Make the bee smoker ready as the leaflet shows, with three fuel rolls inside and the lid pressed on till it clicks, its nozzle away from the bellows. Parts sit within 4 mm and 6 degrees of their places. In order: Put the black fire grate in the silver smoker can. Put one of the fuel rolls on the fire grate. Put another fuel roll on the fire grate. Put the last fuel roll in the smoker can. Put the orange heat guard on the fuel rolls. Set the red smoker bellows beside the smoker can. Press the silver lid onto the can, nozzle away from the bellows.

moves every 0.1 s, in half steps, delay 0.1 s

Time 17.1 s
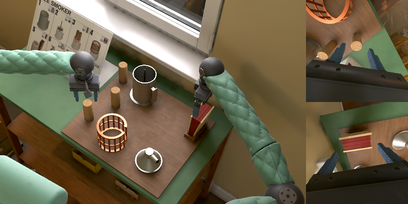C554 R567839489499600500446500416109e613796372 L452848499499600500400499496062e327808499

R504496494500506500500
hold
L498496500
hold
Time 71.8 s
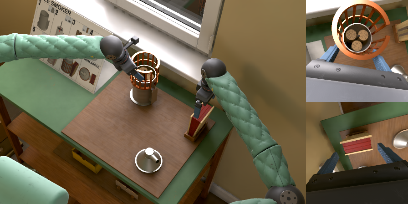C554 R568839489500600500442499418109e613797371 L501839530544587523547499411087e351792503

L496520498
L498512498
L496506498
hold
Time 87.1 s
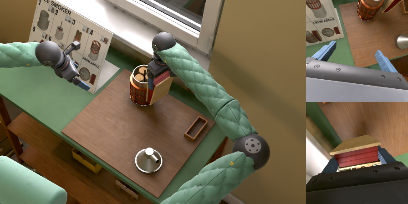C554 R525839517500600500425499433091e592790410 L448829511544587522547499411110e299793483

R502502498
R502502498
R500502498
hold
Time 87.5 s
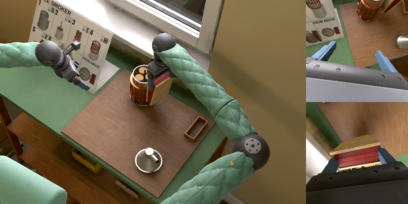C554 R525840518500600500425499433091e592791410 L448829511544587522547499411110e299793483

R500496498
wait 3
R500498496
R500500496
R500502496
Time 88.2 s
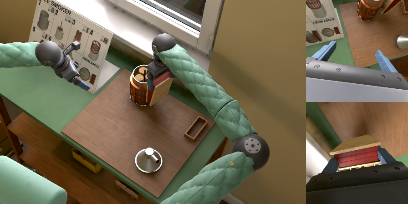C554 R525840518500600500425500433091e592791410 L448829511544587522547499411110e299793483

R500502496
R500504496
R500504496
R502504498
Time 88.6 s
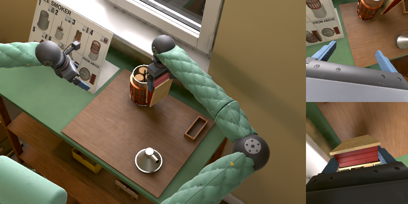C554 R524842517500600500425500433091e592792410 L448829511544587522547499411110e299793483

R502504498
R502504498
R500502496
R500500496
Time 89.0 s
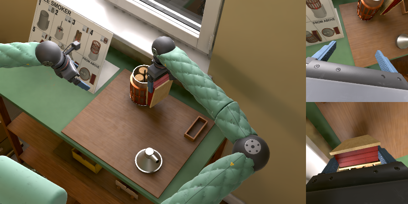C554 R525844517500600500425499433091e592793410 L448829511544587522547499411110e299793483

hold
hold
R500498498
R500502498
R500506498
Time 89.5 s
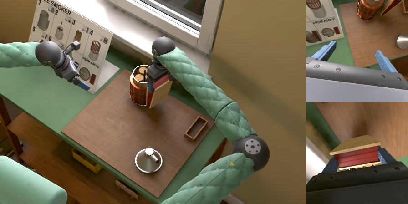C554 R525844517500600500425499433091e592793410 L448829511544587522547499411110e299793483

R502508498
R502512498
R502514498
R502516498
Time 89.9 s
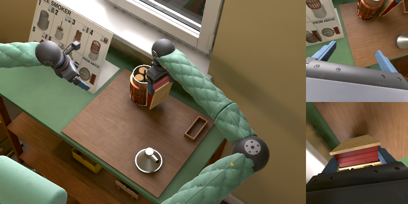C554 R525847517500600500425499433091e593794410 L448829511544587522547499411110e299793483

R502516498
R500516498
R500514498
R500514498
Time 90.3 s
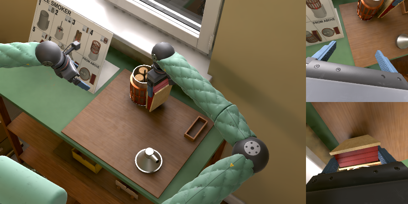C554 R525852518500600500425499433091e593796410 L448829511544587522547499411110e299793483

R500514498
R500510498
R500504498
hold
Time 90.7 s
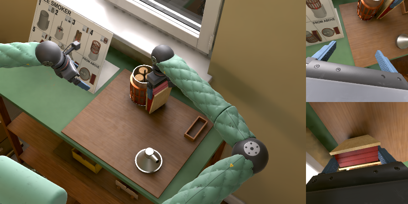C554 R525855518500600500425499433091e593798411 L448829511544587522547499411110e299793483

hold
R500498498
hold
R500500498
R500502496
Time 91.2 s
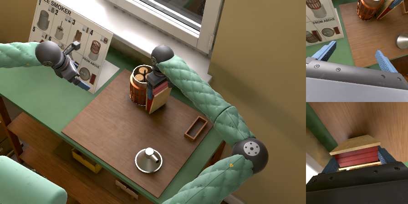C554 R525855518500600500425499433091e593798411 L448829511544587522547499411110e299793483

R500502496e494502508
R502500496
R500498496
R502500496
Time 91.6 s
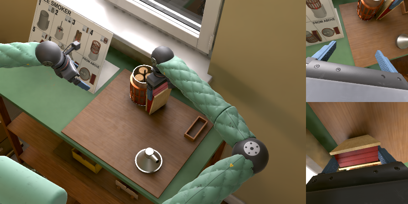C554 R525856517500600500425500433091e593798410 L448829511544587522547499411110e299793483

R502500496
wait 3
R502498498
R502500498
hold
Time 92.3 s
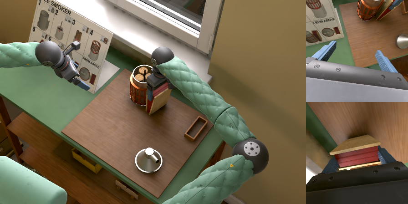C554 R525857517499600500425499433091e593798410 L448829511544587522547499411110e299793483

R500502498
hold
hold
R500500498500500498518
R500498498
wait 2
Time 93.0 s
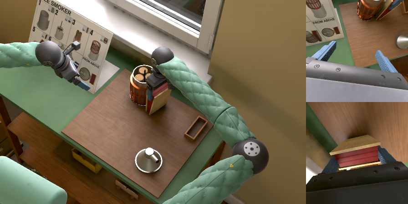C554 R525857517500600500425500433091e593798410 L448829511544587522547499411110e299793483

hold
hold
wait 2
R502490498
R502482498
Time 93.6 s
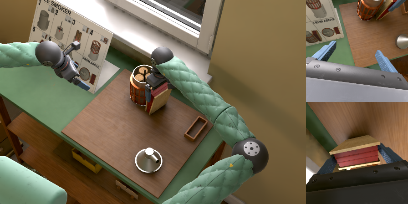C554 R525857517500600500425500433109e593798410 L448829511544587522547499411110e299793483

R502468498
R502454498
R500444498
R498440496
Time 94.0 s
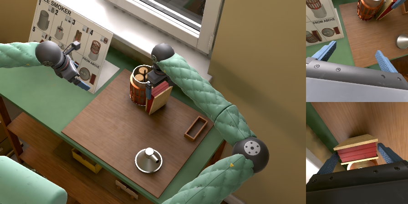C554 R525851517500600500425500433109e593796410 L448829511544587522547499411110e299793483

R498446484
R498456466500498500492
R492474440500494502500e516492474
R488492420500492502492
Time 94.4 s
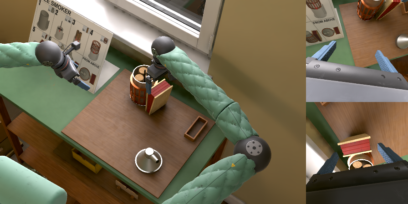C554 R524840514500600500426500433103e594791408 L448829511544587522547499411110e299793483

R490502410500490500500
R490506408500490500493
R490508410500490500500
R488510408498490500494e526508458
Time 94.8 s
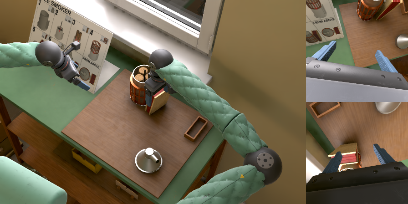C554 R522840496500600501431500428088e601791397 L448829511544587522547499411110e299793483

R486508410498490500500
R484506410500490500493
R486506412500490500500
R488504410498490500494e520508456
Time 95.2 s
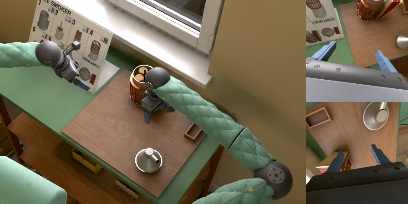C554 R518842474500600501437501422075e608793383 L448829511544587522547499411110e299793483

R490506410498490500500
R490512416498492500496
R492526434498494502500
R494538460
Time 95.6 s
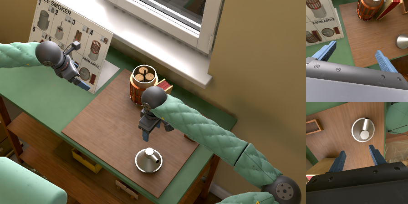C554 R516844457501600501442501418065e611794375 L448829511544587522547499411110e299793483

R498548476e506520496
R498548486500500500497
R498536490
R500522492
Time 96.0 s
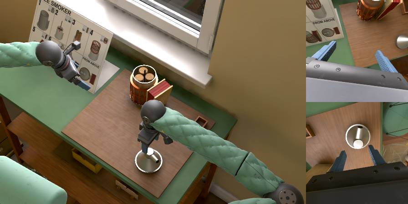C554 R516854451500600500443500418062e613798371 L448829511544587522547499411110e299792483

R500508496
hold
hold
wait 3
R498498500
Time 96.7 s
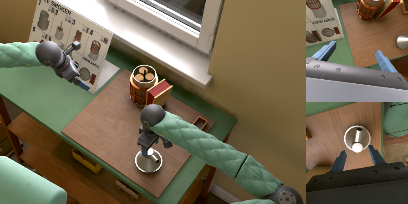C554 R516858451500600500443500418062e614800371 L448829511544587522547499411110e299793483

hold
hold
hold
R500502498500500500503
R500508498500500500495
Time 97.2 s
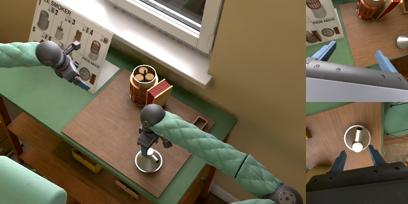C554 R516858451500600500443500418064e614801371 L448829511544587522547499411110e299793483

R500520498
R500530496500500500486
R500534496
R500532496
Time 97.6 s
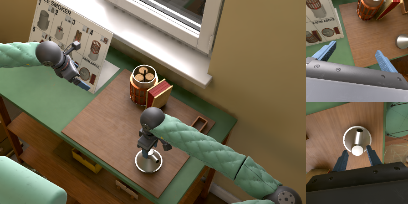C554 R516865451500600500443500418051e614804372 L448829511544587522547499411110e299793483

R498522496
R500512498
hold
R500500498500500500503
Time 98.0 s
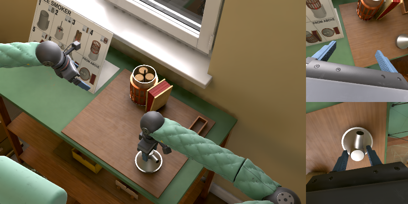C554 R516868450500600500443500418051e614806372 L448829511544587522547499411110e299792483

hold
R498498498500500500496
hold
hold
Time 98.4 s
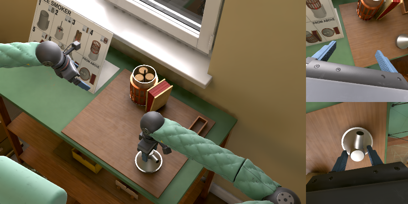C554 R516869450500600500443500418054e614806372 L448829511544587522547499411110e299793483

hold
R500496498500500500460
R500496498500500500460
R500498500500500500490
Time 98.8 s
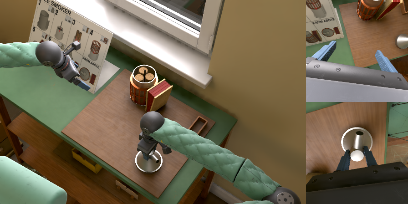C554 R516868450500600500443500418037e614806372 L448829511544587522547499411110e299793483

R500498500500500500490
R498496498500500500490
Re496496508
hold
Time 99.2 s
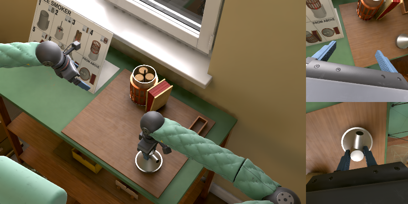C554 R516868451500600500443500418037e614806372 L448829511544587522547499411110e299793483

hold
hold
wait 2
R500492500
R500484500502502500500
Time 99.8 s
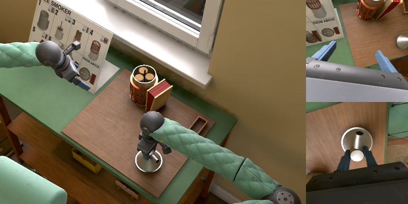C554 R516868451500600500443499418037e614805372 L448829511544587522547499411110e299793483

R498474500502506500500
R498466502500510498500
R498460506500516498500
R498458508500522500500
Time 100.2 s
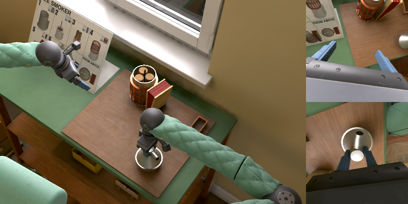C554 R516863451500600500438500421037e614803372 L448829511544587522547499412110e299793483

R498456514500528500500
R496454518500534500500e490476518
R494454522500536500500
R496454524500536500500
